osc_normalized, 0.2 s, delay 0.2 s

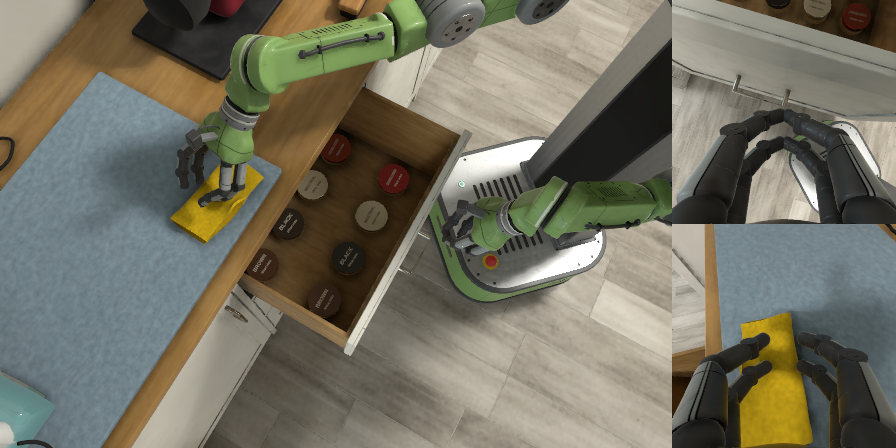R 819 -22 911, 60 35 -72, 51 -86 0, 29, tips 18 -23 147, 18 23 147, -18 22 147, -18 -23 147. L 381 135 774, 36 -21 -91, -50 -87 0, 0, tips 18 4 146, 18 -5 146, -18 -5 146, -18 5 146. Camera 693 360 1760, -9 -29 -95, -97 26 1

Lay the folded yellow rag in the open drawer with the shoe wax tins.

[-0.004, 0.001, -0.019, 0.000, 0.000, 0.000, 0.54, 0.000, 0.000, 0.000, 0.000, 0.000, 0.000, 0.000, 0.000, 0.000, 0.000, 0.000, 0.000, 0.000, 0.000, 0.000, 0.000, 0.000, 0.000, 1.00, 0.000, 0.000, 0.000, 0.000, 0.000, 0.000, 0.000, 0.000, 0.000, 0.000, 0.000, 0.000]
